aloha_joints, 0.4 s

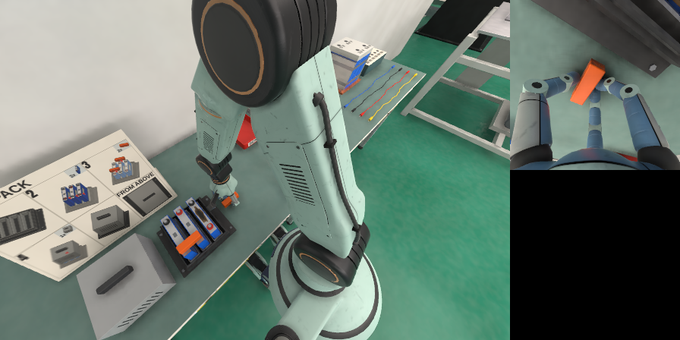R joints -8 16 135 -4 20 13, 302 45 14, -2 -1 -100, 100 -2 -2, 17, tips 0 -34 146, 8 4 146, -7 4 146. Torso joints 216. Base. Camera 25 162 650, 39 -37 -84, -69 -72 0
[-0.136, 0.277, 2.357, -0.077, 0.356, 0.232, 0.12, 0.000, -0.034, 0.146, 0.008, 0.004, 0.146, -0.007, 0.004, 0.146, 0.216, 0.000, 0.000, 0.000]

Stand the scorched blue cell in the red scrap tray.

[-0.136, 0.279, 2.358, -0.078, 0.353, 0.233, 0.20, 0.000, -0.035, 0.146, 0.013, 0.009, 0.148, -0.015, 0.009, 0.148, 0.216, 0.000, 0.000, 0.000]
